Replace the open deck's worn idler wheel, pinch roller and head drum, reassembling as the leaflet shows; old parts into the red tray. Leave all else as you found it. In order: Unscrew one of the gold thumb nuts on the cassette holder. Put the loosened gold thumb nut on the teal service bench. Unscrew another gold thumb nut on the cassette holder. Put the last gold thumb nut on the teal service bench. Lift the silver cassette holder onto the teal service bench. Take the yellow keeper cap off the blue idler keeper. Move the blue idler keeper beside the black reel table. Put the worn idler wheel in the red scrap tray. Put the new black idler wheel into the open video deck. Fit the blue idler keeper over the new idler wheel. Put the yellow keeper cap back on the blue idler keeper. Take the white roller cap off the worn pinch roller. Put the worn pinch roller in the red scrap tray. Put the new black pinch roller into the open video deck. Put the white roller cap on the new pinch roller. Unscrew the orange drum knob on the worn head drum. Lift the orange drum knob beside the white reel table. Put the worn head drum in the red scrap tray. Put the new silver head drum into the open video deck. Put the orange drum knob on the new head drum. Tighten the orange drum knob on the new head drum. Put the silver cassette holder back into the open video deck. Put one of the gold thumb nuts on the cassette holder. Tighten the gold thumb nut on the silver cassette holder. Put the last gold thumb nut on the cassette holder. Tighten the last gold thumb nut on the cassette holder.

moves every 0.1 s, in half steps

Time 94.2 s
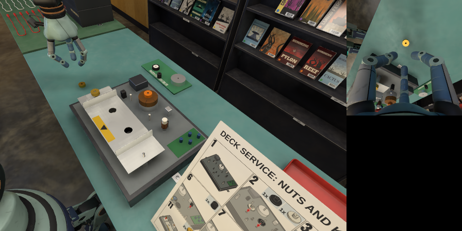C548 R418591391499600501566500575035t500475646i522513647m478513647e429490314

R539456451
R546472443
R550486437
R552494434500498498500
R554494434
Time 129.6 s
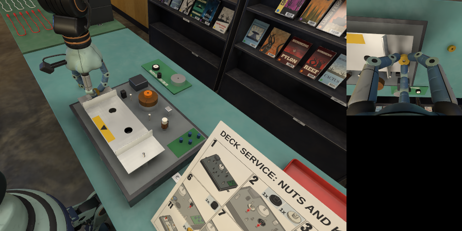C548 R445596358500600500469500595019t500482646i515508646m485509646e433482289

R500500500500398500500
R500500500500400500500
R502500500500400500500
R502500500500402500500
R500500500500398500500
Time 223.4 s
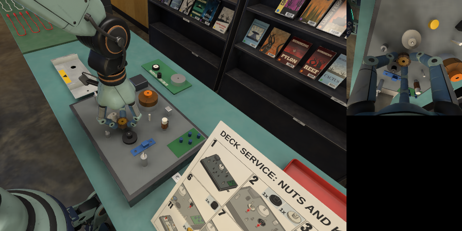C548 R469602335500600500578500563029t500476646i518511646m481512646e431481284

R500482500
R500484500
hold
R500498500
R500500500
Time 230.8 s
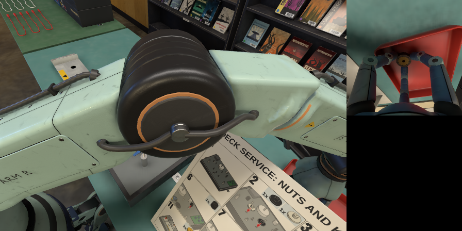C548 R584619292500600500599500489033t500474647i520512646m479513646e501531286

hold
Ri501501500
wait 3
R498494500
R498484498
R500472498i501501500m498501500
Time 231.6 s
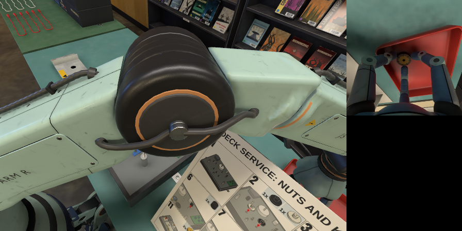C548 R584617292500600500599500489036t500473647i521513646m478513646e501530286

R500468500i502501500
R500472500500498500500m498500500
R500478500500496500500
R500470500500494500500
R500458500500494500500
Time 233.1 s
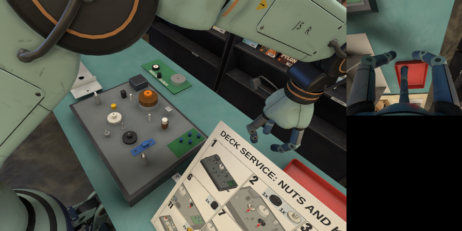C548 R563593320501600500600499509040t500472647i524514646m476514646e482509298

R445494574502490502500
R445496576500490502500
R445496576500488500500
R445496576500488500500t500499500i501500500
R445496576500488502500
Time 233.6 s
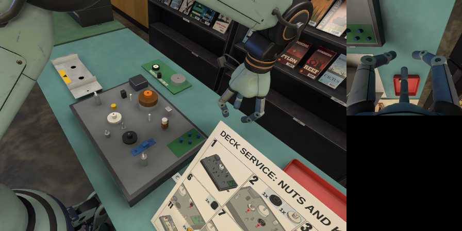C548 R548592341501600500598499519041t500472647i524514646m475514646e473504304

R447500576500488502500
R445502578502488500500
R445502576502488500500i501501500m499500500
R445502578500488502500
R447502578500488502500
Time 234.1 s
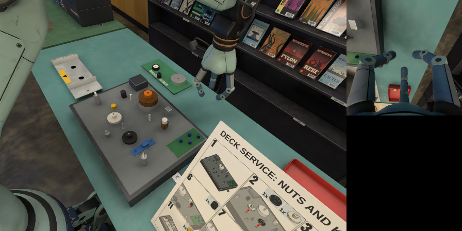C548 R533592362500600500595500530043t500471647i526515646m475514646e467503312

R445502576502490500500
R443498574502490500500
R445500578500488502500
R447504580500488502500
R447506578502488500500
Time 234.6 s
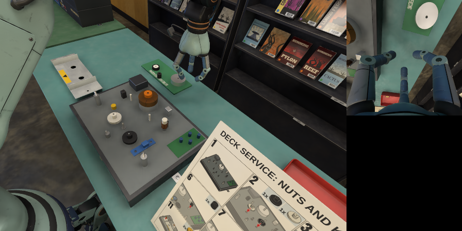C548 R518593383500600500591500540043t500471647i526515646m474514647e463506321

R445504574502490500500
R445508574500490500500
R449508578500490500500
R449508578502490500500
R447506578502490500500
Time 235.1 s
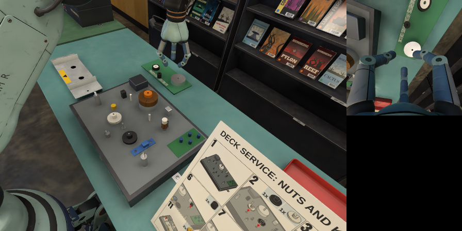C548 R503594404500600500587500549043t500471647i526515646m474514647e459513332

R447504578500490502500
R447506580500490502500
R451520575502490500500
R458534567502492500500
R471548546502492500500
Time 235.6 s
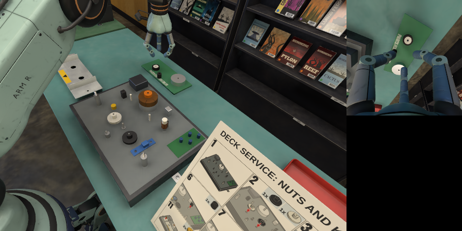C548 R490599425500600500582500557043t500471647i526515646m474514647e455528346

R484554525502492500500
R491550511500492500500
R496538504500494500500
R500526502502494500500
R500514500502494500500
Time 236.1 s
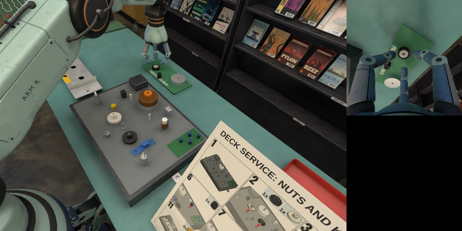C548 R487610429500600500578500562043t500471647i526515646m474514646e455534349

hold
hold
hold
R500502500
R500508498
R500512498
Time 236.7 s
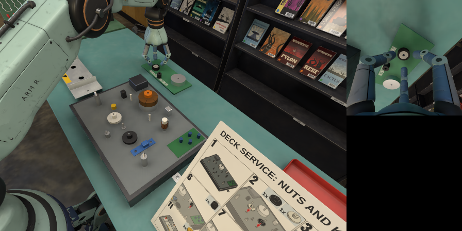C548 R487612428500600501577500563043t500471647i526515646m474514646e455533349

R500510500
R500510500
R500512500
R500512498
R500512498
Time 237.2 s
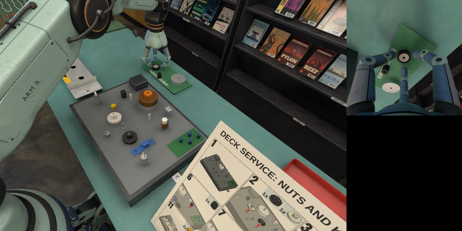C548 R487615428500600501577500563043t500471647i526515646m474514647e455534349

R500510500
R500510500
R500508500
R500506500
R500506502
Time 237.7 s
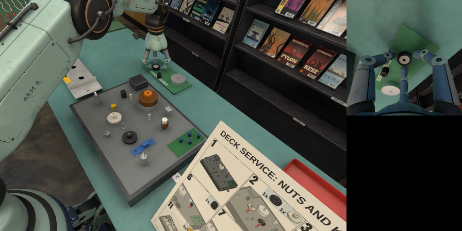C548 R487617428500600501577500563043t500471647i526515646m474514647e455535349

R500508502
R500508502
R500500500
hold
Rm500501500
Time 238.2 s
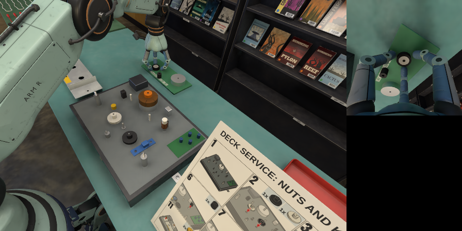C548 R487618428500600501577500563043t500471647i526515646m474515646e455535350

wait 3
Rt500503500i497498500m503498500
Rt500504499i495497499m505497499
R500498500t500508497i490494496m510494496
Rt500511496i486492494m514492494
Rt500507498i492495497m508495497
Rt500508498i491495497m509495497
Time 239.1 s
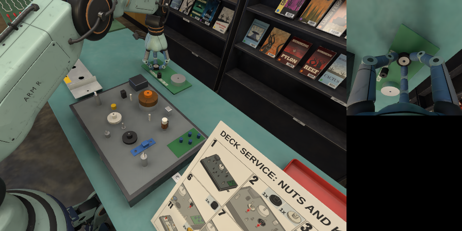C548 R487618428500600501577500563029t500477645i519511644m481511644e455535350

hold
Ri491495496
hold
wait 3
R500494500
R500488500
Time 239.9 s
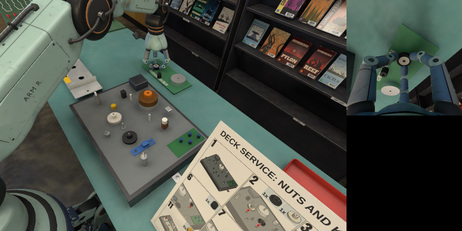C548 R487617428500600501577500563028t500477645i519511645m481511645e455535350

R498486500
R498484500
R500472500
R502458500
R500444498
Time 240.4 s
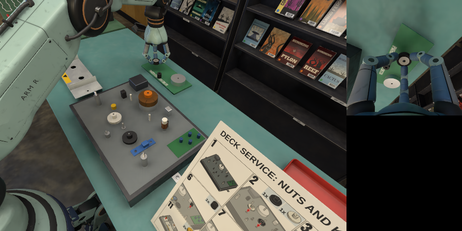C548 R487609428500600501577499563028t500477645i519511645m481511645e455533349

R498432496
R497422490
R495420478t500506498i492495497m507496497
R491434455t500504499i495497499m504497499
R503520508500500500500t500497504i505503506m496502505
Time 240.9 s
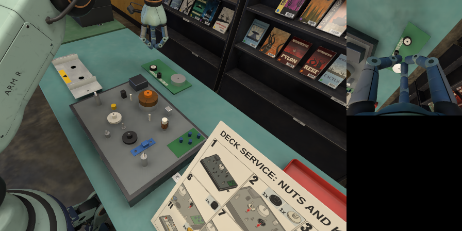C548 R486590423500600502577499563006t500487642i508505641m491505641e452521342

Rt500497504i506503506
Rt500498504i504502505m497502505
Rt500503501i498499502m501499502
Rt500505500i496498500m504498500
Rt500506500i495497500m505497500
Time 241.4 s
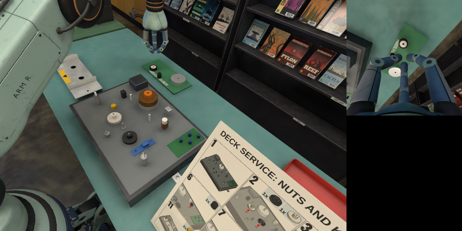C548 R487597427500600501577499563010t500487647i511506647m489506647e453527346

Rt500505500i495497500m505497500
R500500500t500505500i495497500m504498500
Rt500505500i495497500m505497500
R500502500t500492500i507504500m493504500
R500508500i507504499
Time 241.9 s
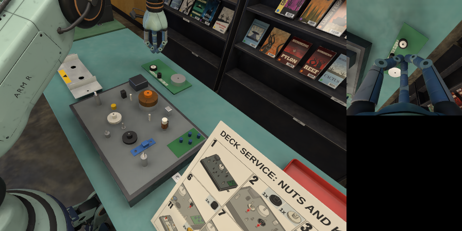C548 R487597427500600501577499563006t500488647i509505647m491505647e454528346

R498516498i507504499
R496526498t500489500i511507500m489507500
R494532498t500492500i508505500m492504500
R494540498t500489500i510506500m490506500
R494542500
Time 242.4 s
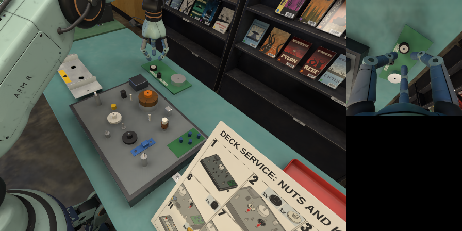C548 R486606427500600501577499563036t500474647i522513647m478513647e453528346

R494544500
R496540500
R498536498
R498528498
R498518498
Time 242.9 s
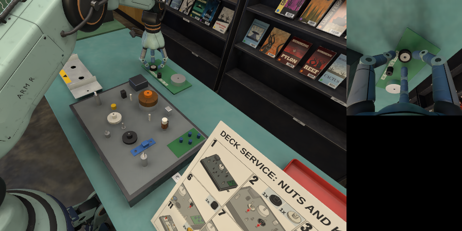C548 R485615426500600501577499563042t500471647i525515647m475515647e454530348

R500508500
R500504500
hold
hold
hold
R500500502
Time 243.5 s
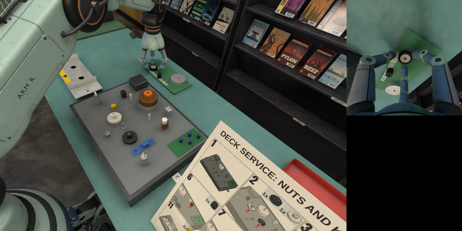C548 R484616426500600501577499563042t500471647i525515647m475515647e454530348

R500504506
R502506506
R502506504
R500506500
hold
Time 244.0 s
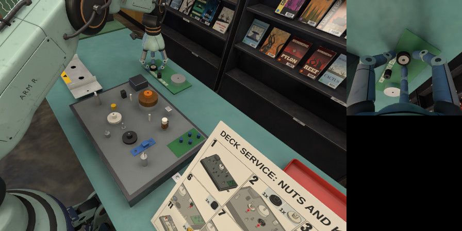C548 R485617427500600501577499563042t500471647i525515647m475515647e454532349

R500504500
R500504500
R500506500
hold
R500506500
R500508500
R500500500
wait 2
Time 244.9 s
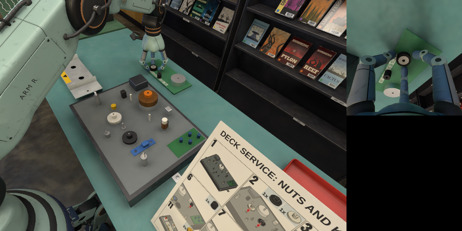C548 R485618427500600501577499563042t500471647i525515647m475515647e454532349

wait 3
Rt500501500i499499500m501499500
Rt500505498i495497498m505497498
Rt500506498i494496498m506496498
Rt500506498i493496498m507496498
Rt500504499
hold
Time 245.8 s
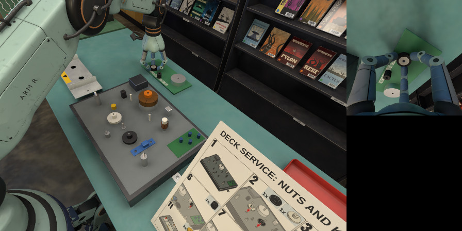C548 R485618427500600501577499563030t500476645i520511645m481511645e454532349

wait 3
Rm503498499
Ri497498499
Rt500503500
hold
Rt500503499
hold
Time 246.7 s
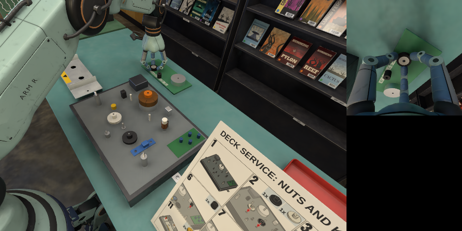C548 R485618427500600501577499563030t500476646i520511645m481511645e454532349

hold
Rt500502499i498499499m502499499
Rt500500501i499500500m501500500
Rt500498500i502501500m498501500
R500502500
Rt500499500
R500504500t500499500
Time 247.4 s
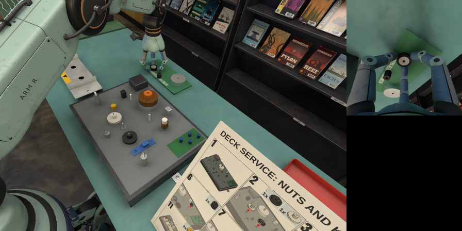C548 R485618427500600501577499563034t500475646i521512645m479512645e454532349

R500504500
hold
hold
Rt500498501
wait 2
Rt500502501i498499501m502499501
hold
Rt500503501m502499501
Rt500504500i497498500m503498500
Rt500505500i501500500m499500500
Rt500502499i496498499m503498499
Rt500505498i492495497m508496497
Rt500506497i489494495m510494495
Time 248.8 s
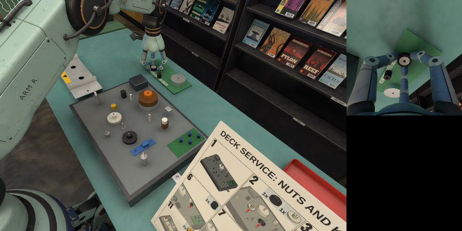C548 R485618427500600501577500563030t500477646i520512647m480511646e454532349

Rt500507497i491494496
Ri491495496m509495496
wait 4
R502502500
R500500500
R500496502
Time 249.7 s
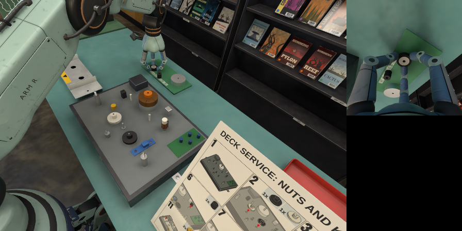C548 R485618427500600501577499563028t500477646i519511646m481511646e454532349

R500492502
R500492500
R500492500
hold
hold
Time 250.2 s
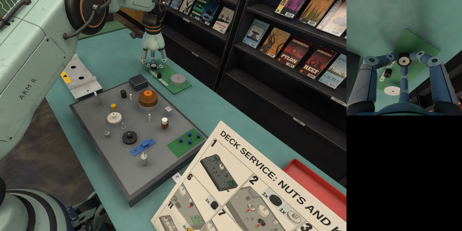C548 R485616427500600501577499563028t500477646i519511646m481511646e454532348

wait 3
R500496500
R500490500
R500482500
R500474500
R500464500
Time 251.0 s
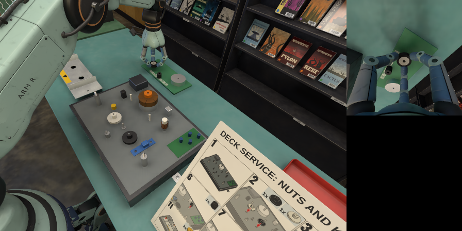C548 R485613427500600501577499563028t500477646i519511646m481511646e454530348

R500458500
R502448500
R502440498
R499436486
R494438474m509497497
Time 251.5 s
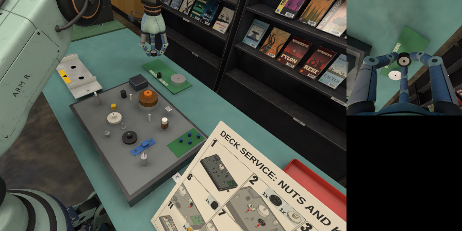C548 R485598426500600501577499563028t500477646i519511646m481511646e453525345

R493448458
R490460445
R488476437
R487488433
R489498431
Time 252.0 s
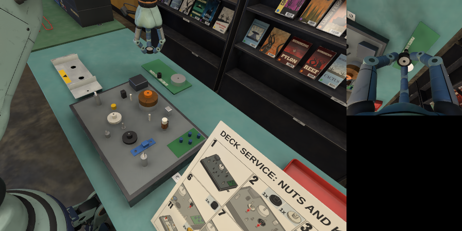C548 R482589411500600502577499563028t500478646i519511646m481511646e450508332

R489500431
R489500431
R489498431
R489500431t500506498m508495496
R489500431
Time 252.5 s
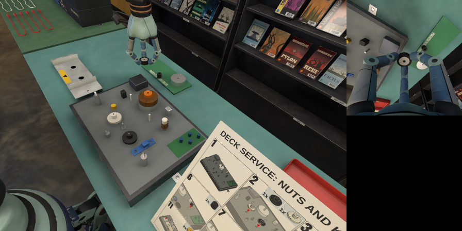C548 R479589392500600502577499563028t500478646i519511646m481511646e446495317

R487500431
R485498429
R487498431
R487500433
R487500433
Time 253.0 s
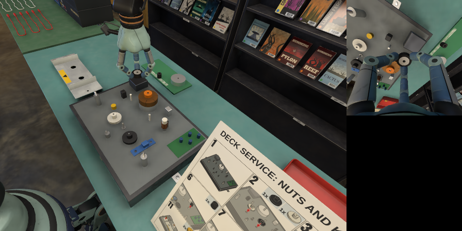C548 R475589373500600502577499563028t500477646i519511646m481511646e441487303

R489500433
R489500431
R489500431
R489500429
R489500429
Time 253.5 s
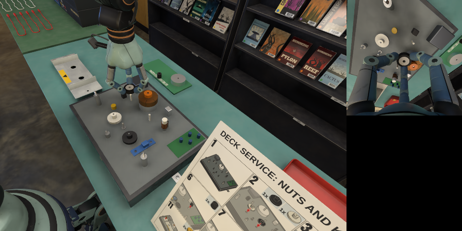C548 R472589354500600502577499563028t500477646i519511646m481511646e434482289

R489502433
R488504435
R490514443
R493526452
R496532466
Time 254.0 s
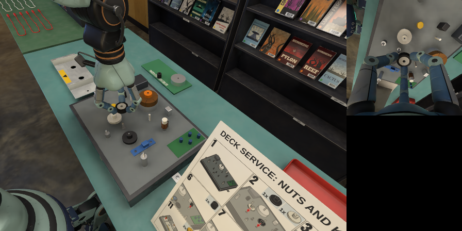C548 R470592338500600502577499563028t500477646i519511646m481511646e427480279

R497534480
R497532492
R500524498
R500516500
R500510500
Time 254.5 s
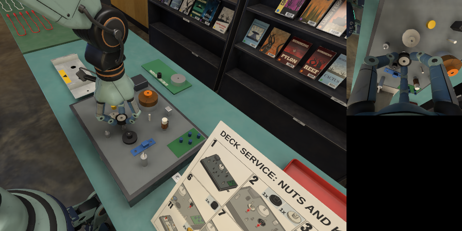C548 R469600335500600501577499563028t500477646i519511646m481511646e429480282

hold
hold
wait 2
R502502500
hold
R502502498500500498500
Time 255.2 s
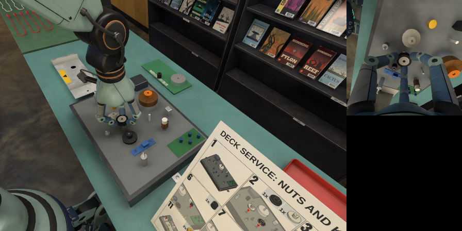C548 R469600335500600501577499563028t500477646i519511646m481511646e430481282

R500504498
R500504500i491495496m509497497
R500504500
R500506498
R500506498
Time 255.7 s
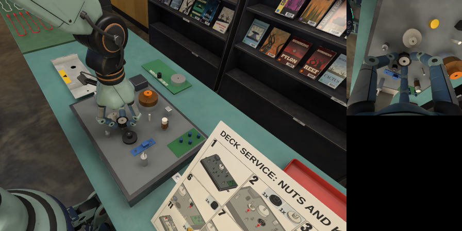C548 R469602335501600501577499563028t500478646i519511646m481511646e430481283

R500506500
R500506500
R500506500
R502506500
R500506500
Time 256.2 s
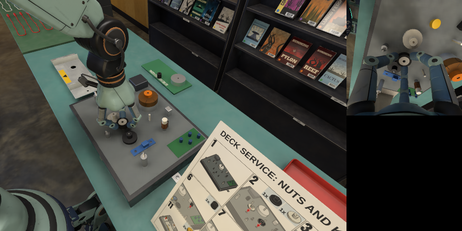C548 R469603335501600501577499563028t500477646i519511646m481511646e431481284

R500506500
R500498500
hold
Ri490496496m508495497
hold
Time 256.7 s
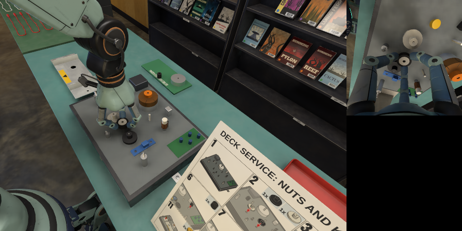C548 R469603335501600501577499563028t500477646i519511646m481511646e431481284

hold
hold
hold
R500502500
R500504500
R500506500
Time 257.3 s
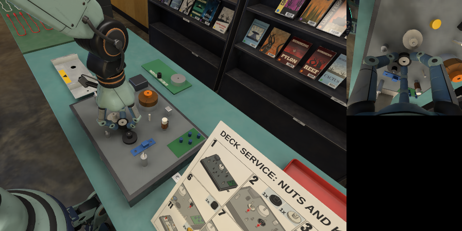C548 R469604335501600501577499563028t500478646i519511646m481511646e431481284

hold
R500504500
R500506500
R502506500
R502506500
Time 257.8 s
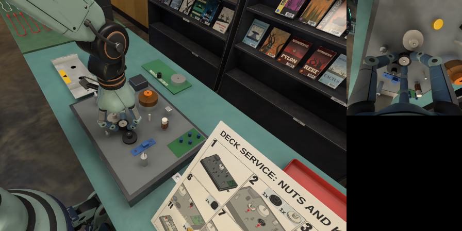C548 R469605335501600501577499563028t500477646i519511646m481510646e432481285

R500506498
R500506500
R500504500i491495496m509497496
R500504500
R500504500
